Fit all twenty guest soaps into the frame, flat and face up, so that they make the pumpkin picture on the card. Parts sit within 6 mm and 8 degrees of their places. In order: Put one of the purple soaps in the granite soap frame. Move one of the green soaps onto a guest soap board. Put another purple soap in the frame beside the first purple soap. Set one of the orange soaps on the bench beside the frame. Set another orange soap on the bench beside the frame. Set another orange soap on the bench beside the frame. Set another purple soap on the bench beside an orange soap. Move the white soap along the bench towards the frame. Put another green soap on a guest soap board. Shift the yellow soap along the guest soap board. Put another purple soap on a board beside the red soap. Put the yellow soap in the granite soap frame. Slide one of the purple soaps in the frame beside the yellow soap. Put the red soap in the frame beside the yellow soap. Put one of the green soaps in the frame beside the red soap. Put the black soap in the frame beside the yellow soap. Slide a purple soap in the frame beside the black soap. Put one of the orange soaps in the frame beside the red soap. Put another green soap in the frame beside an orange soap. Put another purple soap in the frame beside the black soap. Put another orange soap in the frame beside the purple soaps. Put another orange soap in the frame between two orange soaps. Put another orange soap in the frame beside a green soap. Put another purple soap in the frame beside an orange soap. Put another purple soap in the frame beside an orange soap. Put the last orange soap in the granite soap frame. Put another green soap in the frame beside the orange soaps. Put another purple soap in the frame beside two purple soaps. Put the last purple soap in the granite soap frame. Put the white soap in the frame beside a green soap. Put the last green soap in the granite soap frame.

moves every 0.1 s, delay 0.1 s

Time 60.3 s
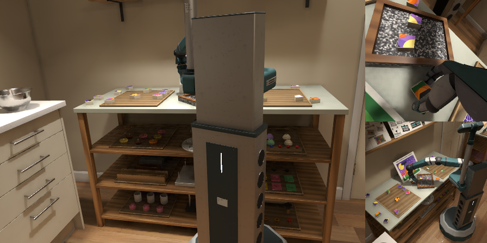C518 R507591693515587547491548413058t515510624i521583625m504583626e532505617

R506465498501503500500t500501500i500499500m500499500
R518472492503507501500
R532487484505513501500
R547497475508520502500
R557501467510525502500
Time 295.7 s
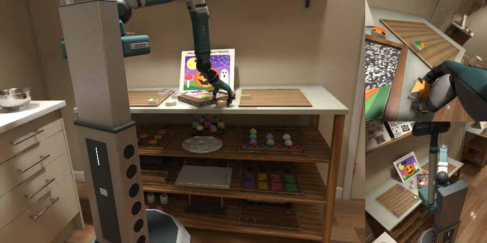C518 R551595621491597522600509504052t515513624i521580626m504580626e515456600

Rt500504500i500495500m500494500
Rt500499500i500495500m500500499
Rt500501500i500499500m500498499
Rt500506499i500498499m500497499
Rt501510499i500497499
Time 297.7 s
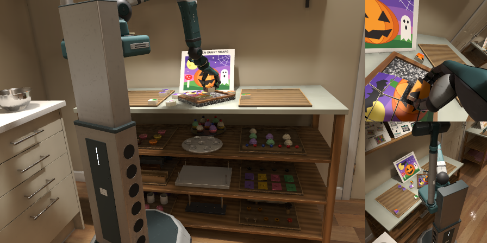C518 R538580651488598517594506533046t515515624i521575625m504576625e501442616

hold
hold
hold
R500501501500499499500
R500503501
R500507500
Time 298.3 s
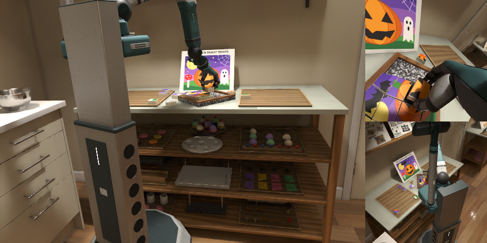C518 R537581652487598517594506535046t515515624i521575625m504576625e500443617

R501511500
R501512500
R499510500
R498505500
R497502500
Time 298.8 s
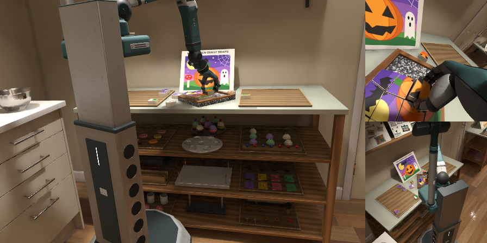C518 R537586653487598517594506535046t515515624i521575625m504576625e502448618

R497501501
R497501501
R497501500499500501500
R498501500498500503500
R501501502496500506500
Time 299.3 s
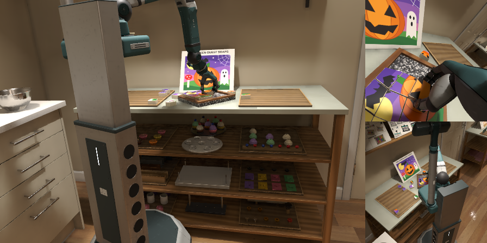C518 R536587653487598517593507535046t515515624i521576625m504576625e501448619

R503502502494500508500t500506499i500497500
R503502501496500506500t500502500i500499500m500499500
R502502500t500499500i500501500m500501500
R501501500500500500500t500497500i500503500m500503500
Rt500495500i500505500m500505500
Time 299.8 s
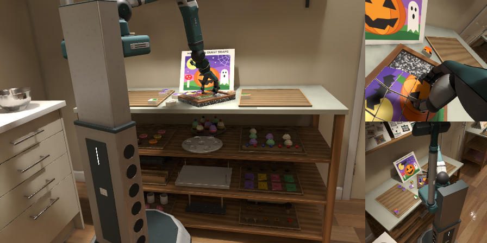C518 R536588653478597510592518534047t515514624i521576625m504576625e501448619

Rt500493500i500507500m500508500
Rt500496500
Rt500499500
hold
R500499500
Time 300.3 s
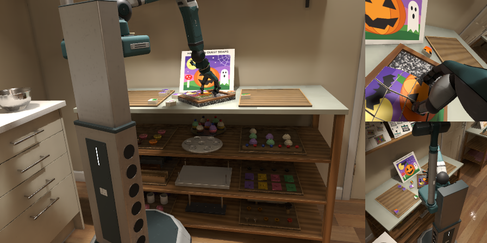C518 R536588653478597510592518534062t515508624i522584625m504585625e502448619

R500495500
R499490500
R498485500
R497482503500498500500t500502500i500499500
R491487511498493499500t500506500i499497500m501498500
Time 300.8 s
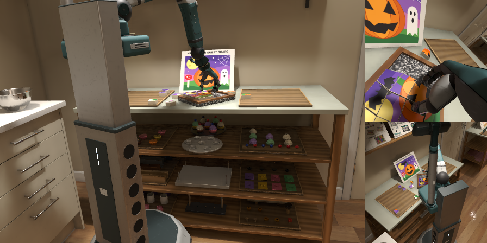C518 R536583653478597510592517534061t515508624i522584625m504585625e500445618

R484494521497486497500t500504500m501496500
R474498535495477495500t500504500i500497500m500498500
R466499547494470493500t500499500i500500501
R460503553494467492500t500499500m500499500
R459507554495467492500t500499500
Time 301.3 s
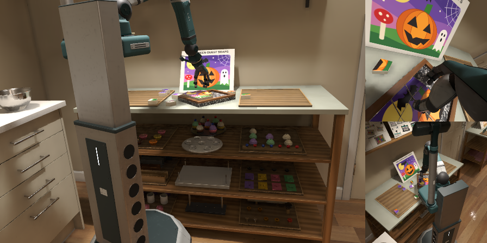C518 R526580667484599496577515562054t515513624i521581625m504583625e492442626

R462511548495471492500i500499499
R468512539497476494500
R479510526498485496500
R489505514500493498500
R495502506
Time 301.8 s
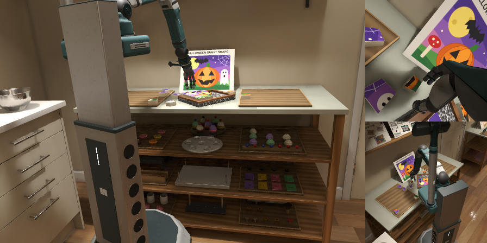C518 R510586690502599484541514590054t515512624i521581625m504582625e481449639

R497501501500499500500
R499500500
hold
R500500501
R499500502
R497502505
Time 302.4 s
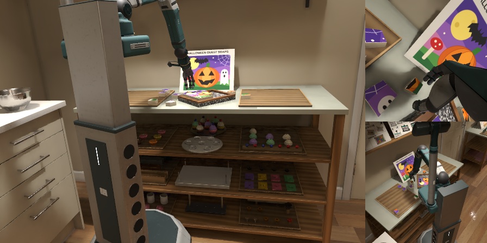C518 R509586691502599484540514591054t515512624i521581625m504582625e480450639

R496507508500499500500
R496513509500498500500
R497519505
R499521501t500505500i500495500m500495500
R500515500
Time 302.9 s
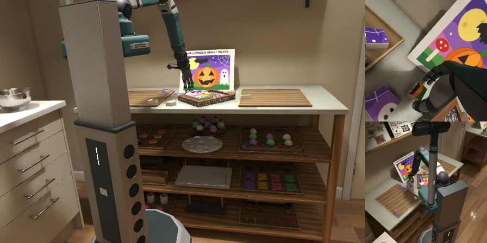C518 R507591694502599484538514592054t515512624i521581625m504582625e479456642

R500506500t500505500m500495500
R500501501t500504500i500496500m500495500
Rt500504500i500496500m500495500
R500500500t500504500i500496500m500495500
Rt500499500i500496500m500495500
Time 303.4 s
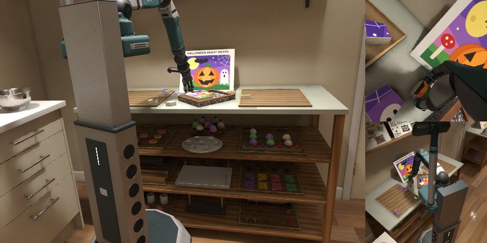C518 R507595694503599484538514592040t515518624i521574625m504574626e480460642

Rt500502499i500499500m500499499
Rt500507499i500498500m500499499
Rt501510499
Ri500497499m500497499
R500499500i500495499m500496499
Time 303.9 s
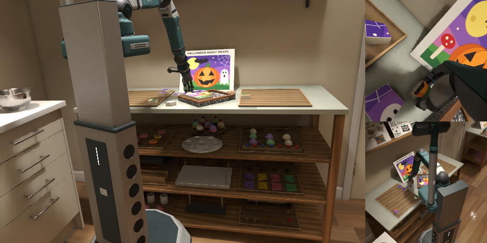C518 R507595694503599484538514592038t515519624i521573625m504572625e480459642

R501495500t500507499
R501488500
R501476499
R503466496500501500500
R509470488500503500500
